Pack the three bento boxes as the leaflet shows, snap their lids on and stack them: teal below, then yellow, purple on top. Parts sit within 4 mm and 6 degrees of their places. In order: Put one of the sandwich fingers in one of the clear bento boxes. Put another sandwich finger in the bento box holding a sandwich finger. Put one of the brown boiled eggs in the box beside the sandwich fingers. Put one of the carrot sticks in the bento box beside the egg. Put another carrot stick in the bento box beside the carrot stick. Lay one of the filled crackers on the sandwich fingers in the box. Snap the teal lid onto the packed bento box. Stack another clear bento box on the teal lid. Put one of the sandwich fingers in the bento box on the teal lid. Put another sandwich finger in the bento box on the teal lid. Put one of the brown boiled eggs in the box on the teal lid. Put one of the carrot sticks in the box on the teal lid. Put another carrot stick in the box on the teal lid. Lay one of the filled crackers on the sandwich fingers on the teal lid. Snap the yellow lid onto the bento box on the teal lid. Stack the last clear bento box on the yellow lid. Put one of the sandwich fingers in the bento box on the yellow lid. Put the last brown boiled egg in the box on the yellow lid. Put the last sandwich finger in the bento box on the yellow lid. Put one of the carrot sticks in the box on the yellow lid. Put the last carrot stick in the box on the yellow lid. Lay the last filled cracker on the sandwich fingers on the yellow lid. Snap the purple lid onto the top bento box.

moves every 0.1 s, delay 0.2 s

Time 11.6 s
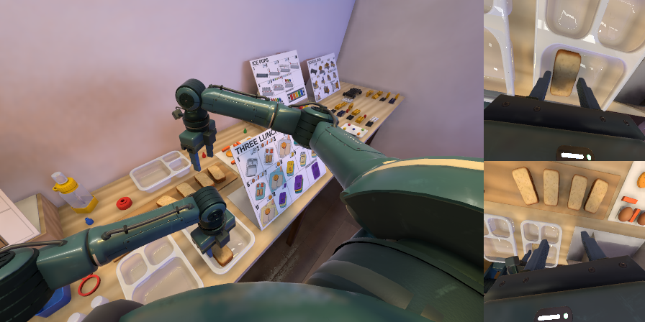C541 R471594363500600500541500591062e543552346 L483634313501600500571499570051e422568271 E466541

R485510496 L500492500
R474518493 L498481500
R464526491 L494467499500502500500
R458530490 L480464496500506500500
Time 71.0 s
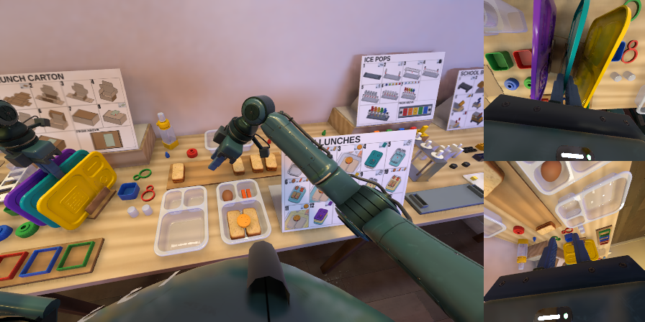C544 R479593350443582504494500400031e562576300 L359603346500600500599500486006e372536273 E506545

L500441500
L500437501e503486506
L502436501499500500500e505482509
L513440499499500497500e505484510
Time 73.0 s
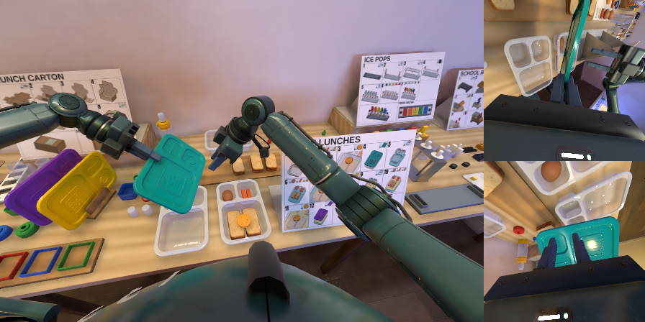C544 R479593350443582504494500400031e562576300 L449588345577563494563422495006e376541281 E506545

L506504500
hold
hold
hold
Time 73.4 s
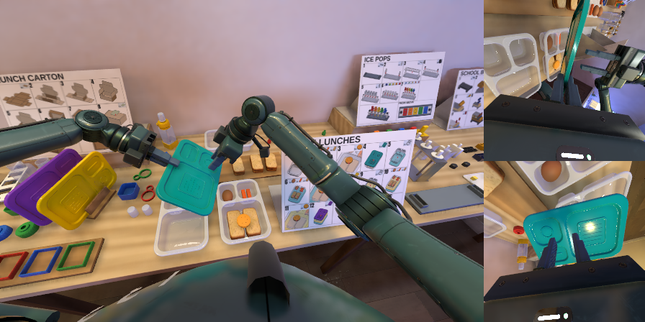C544 R479593350443582504494500400031e562576300 L455590345582557494557418497006e377541283 E506545

hold
L500500500
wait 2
R492511501499500501500
R484521502
R483523501500501501500
R486519501
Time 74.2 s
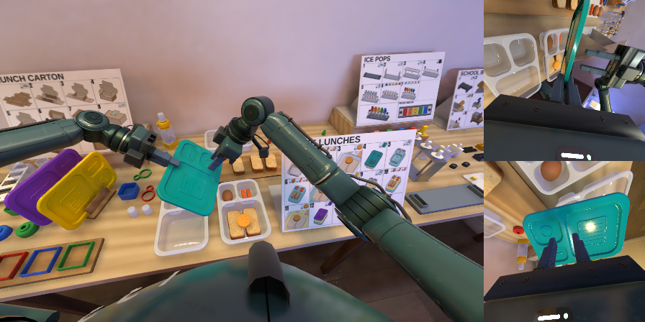C544 R477596350442581503494499400031e559577300 L455591345582557494557418497006e377541283 E506545

R492513501
R495506501
hold
hold
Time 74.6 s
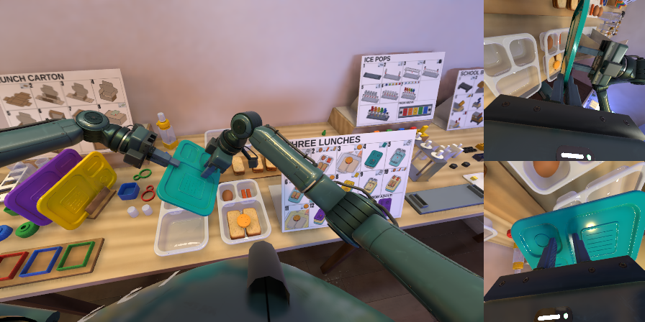C544 R472603350441581503493499400031e556579298 L455591345581558495558418497006e377541283 E506545

R500501500500500500469
hold
R500501500
R500501500500500500500
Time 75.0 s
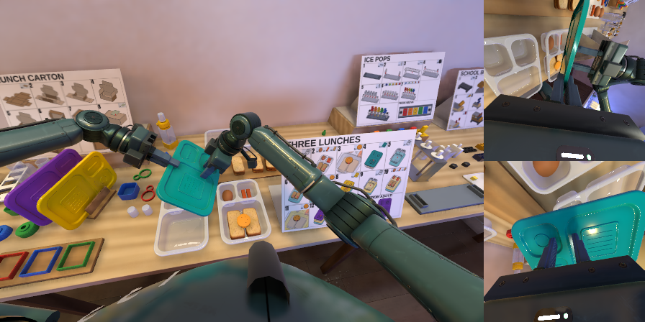C544 R472603350441581503493499400021e556579298 L455591345581558495558419497006e377541283 E506545

hold
R499500500
hold
hold
L501499500501500499520
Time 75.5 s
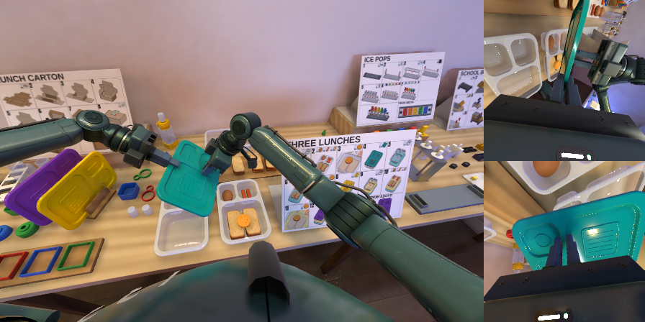C544 R472603350441581503493499400010e556579298 L455591345581558494558419497006e377541283 E506545

hold
L500500500500500499500
hold
L498499500
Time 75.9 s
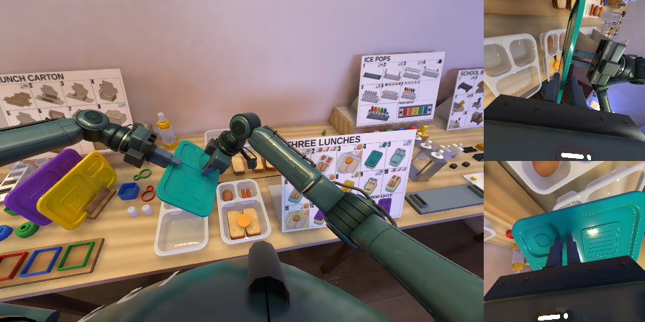C544 R472604350441581503493499400010e556579298 L455590345582558495557418497026e377541283 E506545

L487492501
L476485502502501501500
L473488497511508508500
R503501499500500499500 L476496490520517517504
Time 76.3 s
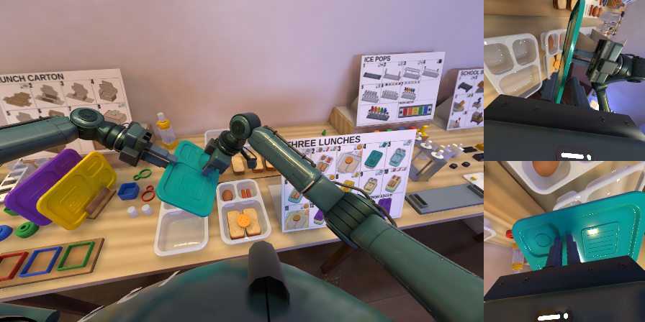C544 R472604350441581503493499400010e556579298 L450587345581558495558418496026e376540281 E506545

R515507496501497493500 L483506485525525523500
R529514493502494485500 L488513483527531527500
R544520489503491476500e519490506 L490516482525535528500
R555526486503489470500e521489506 L489516482521537528500
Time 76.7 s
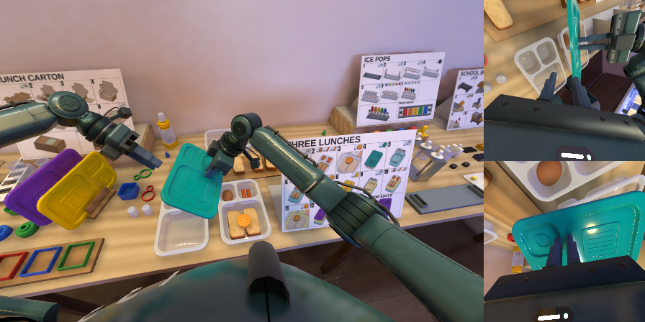C544 R478607349451587502498501400010e559578299 L442589340556583495569450448030e374537277 E506545

R557531486501489469500e518493503 L489516482516539528500
R551533487499490473500e513498500 L489516484511538527500e506496513
R533530492499493482500e507502498 L492516488507530522500
R516526495500496491500e503504497 L495515492504520515500
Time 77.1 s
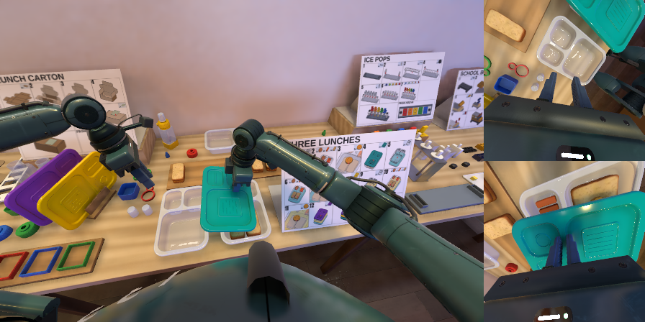C544 R501619343491600500515501401010e567576300 L437596332515599498537492407030e375536280 E506545

R506516498e501504497 L497510495501511508500
R502505500 L499504497
L500501499500501501500
R500500500
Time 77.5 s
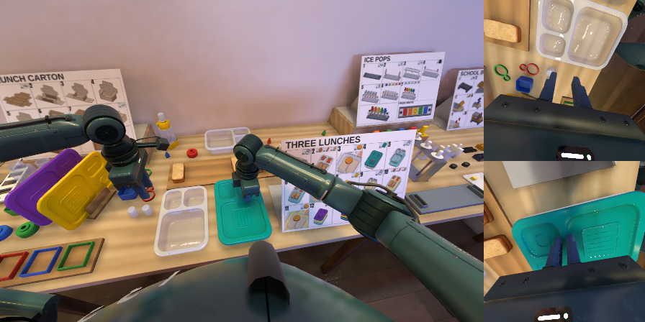C544 R506627342499600500518500402010e568577299 L436600329500600500518500402030e377536283 E506545

hold
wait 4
R499500500
hold
hold
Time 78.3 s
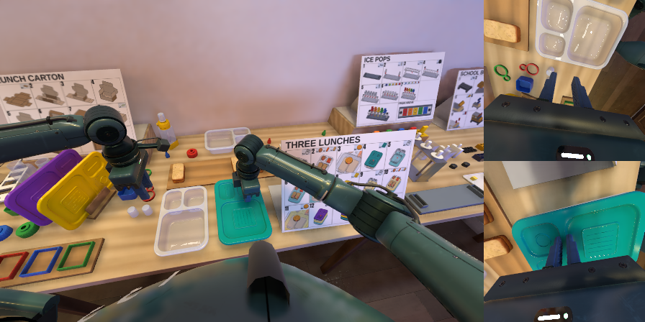C544 R506627342499600500518500402010e567577299 L436600329500600500518500402030e377536283 E506545

hold
R502499501500500497500
R503498502501499495500
R502500502
R501502501
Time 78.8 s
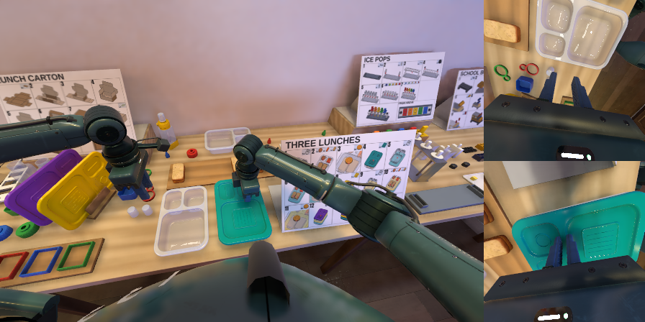C544 R506627342502600500519500402010e566576300 L436600329500600500518500402030e377536283 E506545

R501504500
R500505500
R500507500
R500508500
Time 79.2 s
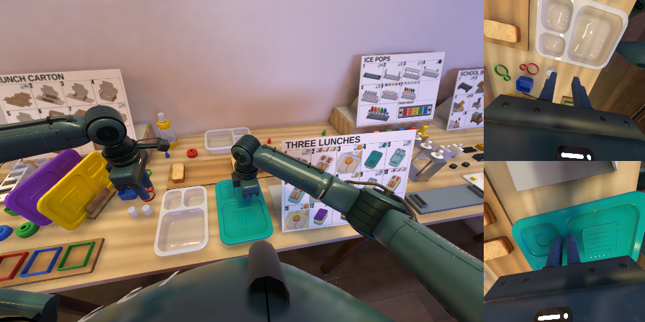C544 R507628342504600501519500402010e566577299 L436600329500600500518500402030e377536283 E506545

hold
hold
R501503500
R501502500
